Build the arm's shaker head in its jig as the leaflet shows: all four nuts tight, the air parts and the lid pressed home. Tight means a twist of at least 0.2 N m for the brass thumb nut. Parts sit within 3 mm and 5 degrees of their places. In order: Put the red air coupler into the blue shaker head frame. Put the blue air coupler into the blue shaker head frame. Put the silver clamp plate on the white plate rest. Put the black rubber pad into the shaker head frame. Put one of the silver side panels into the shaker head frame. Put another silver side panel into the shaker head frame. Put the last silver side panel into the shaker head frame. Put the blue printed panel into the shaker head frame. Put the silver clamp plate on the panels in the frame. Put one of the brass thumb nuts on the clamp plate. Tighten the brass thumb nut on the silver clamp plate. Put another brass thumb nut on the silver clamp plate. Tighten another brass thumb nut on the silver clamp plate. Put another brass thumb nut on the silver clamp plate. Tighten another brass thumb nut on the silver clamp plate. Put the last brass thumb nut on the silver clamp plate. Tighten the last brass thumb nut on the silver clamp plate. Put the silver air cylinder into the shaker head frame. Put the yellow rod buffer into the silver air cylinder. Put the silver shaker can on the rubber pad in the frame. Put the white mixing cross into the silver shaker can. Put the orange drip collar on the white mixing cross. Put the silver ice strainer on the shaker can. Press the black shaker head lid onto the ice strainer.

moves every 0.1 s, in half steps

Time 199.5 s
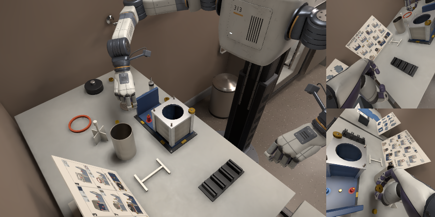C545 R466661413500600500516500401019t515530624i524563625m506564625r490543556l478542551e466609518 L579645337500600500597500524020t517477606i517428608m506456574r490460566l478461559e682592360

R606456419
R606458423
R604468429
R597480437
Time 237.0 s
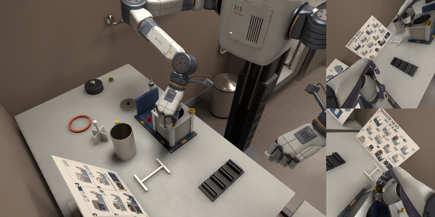C545 R503662388500600500440500420018t515530624i524563625m506563625r490540564l478539558e470591473 L579645337500600500597500524020t517477606i517428608m506456574r490460566l478461559e682592360

Rt502517495i498488497m500492497r500500497l501501498
Rl501500498
Rr500500497l500500498
Rl500500498
Rr500501497l500500498
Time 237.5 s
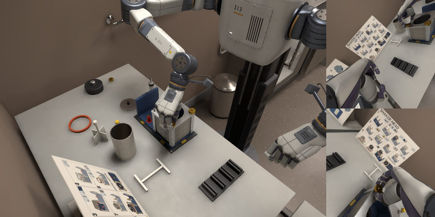C545 R503662388500600500440500420018t514529624i525563626m506562625r490540560l479540554e470591473 L579645337500600500597500524020t517477606i517428608m506456574r490460566l478461559e682592360

R500500500500508500500
R500500500500520500500t503518494r500501498l500501498e509494480
R500500500500530502500 Le500502500
R500500500500534502500
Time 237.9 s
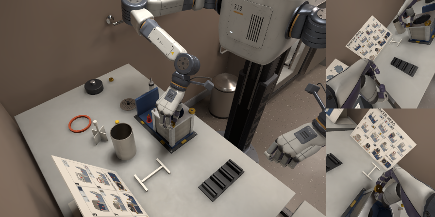C545 R503662388500600500431500427018t514529624i525562626m506562625r490541557l479541552e471590470 L579645337500600500597500524020t517477606i517428608m506456574r490460566l478461559e682591360

R500500500502528500500r499501499l500501499
R500500500502516500500t504520494i497487496m500491497
Rt505522492i497487495m500490496
Rt506524491i497486495m499489495r500501499
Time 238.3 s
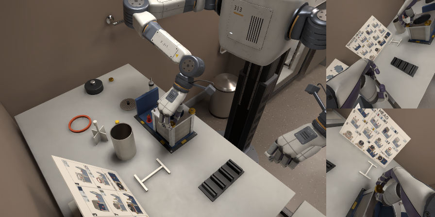C545 R503662387500600500423500437017t513530624i524561626m507562625r490542556l478541551e473592467 L579645337500600500597500524020t517477606i517428608m506456574r490460566l478461559e682592360

Rt507526491m499488495
R498500502500502500500
R498500502500514500500
R498500502500526500500
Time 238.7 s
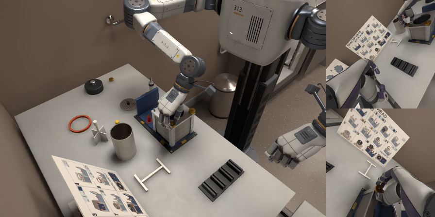C545 R503662388500600500419500441017t513530624i525561626m506562625r490543556l478542551e473592467 L579645337500600500597500524020t517477606i517428608m506456574r490460566l478461559e682592360

R498500500500534500500
R498500500500534500500e514502473
R498500502500524500500t510525491
hold
